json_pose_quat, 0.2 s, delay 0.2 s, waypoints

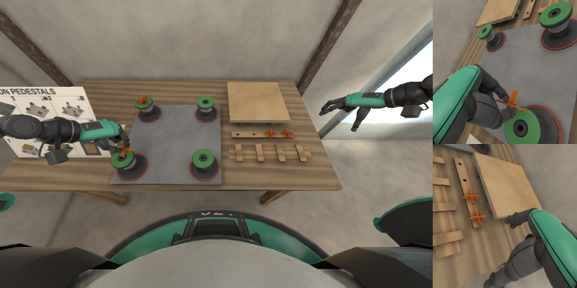R 463 -465 155, 0 0 -100, 71 70 0, 96, tips 15 -12 123, 24 106 124, 6 106 126, -10 40 66, -21 39 59. L 347 320 148, 0 0 -100, -71 71 0, 1, tips 16 -33 125, 16 -56 126, 7 -44 66, -10 -42 59, -21 -41 53. Base. Head 0 55. Camera 96 0 577, 52 0 -85, 0 -100 0
{"right": {"position": [0.463, -0.465, 0.155], "rotation": [0.001, -0.384, -0.923, -0.002], "gripper": 0.096, "thumb": [0.015, -0.012, 0.123], "index": [0.024, 0.106, 0.124], "middle": [0.006, 0.106, 0.126], "ring": [-0.010, 0.040, 0.066], "little": [-0.021, 0.039, 0.059]}, "left": {"position": [0.347, 0.320, 0.148], "rotation": [0.001, -0.383, 0.924, -0.001], "gripper": 0.001, "thumb": [0.016, -0.033, 0.125], "index": [0.016, -0.056, 0.126], "middle": [0.007, -0.044, 0.066], "ring": [-0.010, -0.042, 0.059], "little": [-0.021, -0.041, 0.053]}, "base": [0.000, 0.000, 0.000], "head": [0.000, 0.959]}

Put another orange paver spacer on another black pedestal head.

{"right": {"position": [0.463, -0.465, 0.156], "rotation": [-0.001, -0.384, -0.923, -0.002], "middle": [0.006, 0.107, 0.126], "ring": [-0.010, 0.040, 0.065]}, "left": {"position": [0.337, 0.355, 0.128], "rotation": [-0.001, -0.389, 0.921, 0.001], "gripper": 0.000, "thumb": [0.017, -0.039, 0.123], "index": [0.017, -0.050, 0.125], "middle": [0.007, -0.044, 0.065], "little": [-0.021, -0.041, 0.052]}}
